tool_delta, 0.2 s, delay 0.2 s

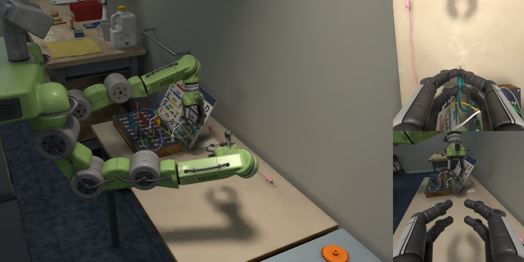R 87 847 1364, -27 36 89, 96 0 28, 21, tips 19 -18 147, 18 19 147, -18 18 147, -18 -19 147. L 3 887 1627, 10 96 -25, -92 0 -38, 0, tips 18 4 146, 18 -6 147, -18 -5 146, -18 12 147. Base. Camera 1051, 0 49 87, 100 -1 0

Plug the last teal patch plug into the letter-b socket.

R500500500500500500499t500500500i500500500m500500500r500500500 L424487445499453523500t500486493i500521489m500519489r500478490 B500500500
